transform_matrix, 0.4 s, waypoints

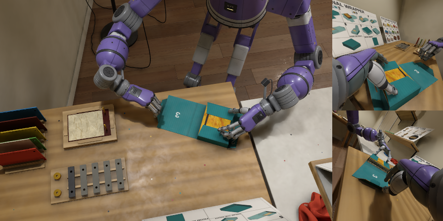R 544 -120 874, 0 43 -90, 0 90 43, 15, tips 15 32 125, 21 61 125, 4 62 125, -13 63 122. L 484 150 877, 6 -71 -70, -99 7 -15, 84, tips 15 3 125, 21 -96 126, 4 -96 125, -13 -96 121. Base. Camera 1033 138 1902, -43 -18 -88, -40 92 0
right matrix: -1.000 0.002 0.001 0.544 0.002 0.901 0.433 -0.120 -0.001 0.433 -0.901 0.874; gripper: 0.015; thumb: 0.015 0.032 0.125; index: 0.021 0.061 0.125; middle: 0.004 0.062 0.125; ring: -0.013 0.063 0.122
left matrix: -0.161 -0.985 0.057 0.484 -0.697 0.072 -0.713 0.150 0.699 -0.155 -0.699 0.877; gripper: 0.084; thumb: 0.015 0.003 0.125; index: 0.021 -0.096 0.126; middle: 0.004 -0.096 0.125; ring: -0.013 -0.096 0.121
base: 0.000 0.000 0.000

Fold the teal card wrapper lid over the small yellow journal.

right matrix: -1.000 0.004 0.003 0.546 0.005 0.906 0.424 -0.118 -0.001 0.424 -0.906 0.865; gripper: 0.014; middle: 0.004 0.061 0.125
left matrix: -0.156 -0.987 0.048 0.483 -0.699 0.076 -0.711 0.150 0.698 -0.144 -0.702 0.872; gripper: 0.073; thumb: 0.015 -0.005 0.126; index: 0.021 -0.093 0.127; middle: 0.004 -0.094 0.125; ring: -0.013 -0.096 0.122
